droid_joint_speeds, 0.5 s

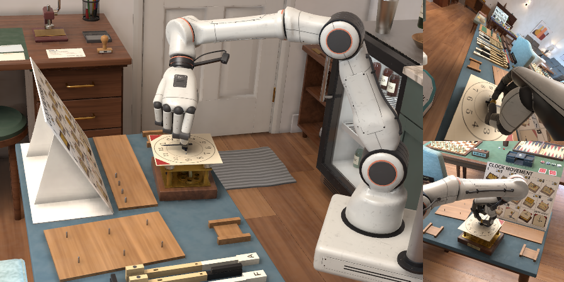R joints 0 20 84 4 108 -145, 568 134 119, -2 5 -100, -26 96 5, 2, tips 25 50 154, 26 81 157, 9 64 92, -14 60 82, -31 58 75. Torso joints 345. Base. Camera 70 1614 913, 25 -86 -45, -95 -31 7

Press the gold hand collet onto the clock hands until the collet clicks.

[0.00, 0.00, 0.00, 0.00, 0.01, 0.00, 0.98, -0.001, -0.010, 0.003, -0.001, 0.009, 0.003, 0.000, 0.000, 0.000, 0.000, 0.000, 0.000, -0.002, 0.000, 0.000, 0.000, 0.000, 0.000, 0.000]
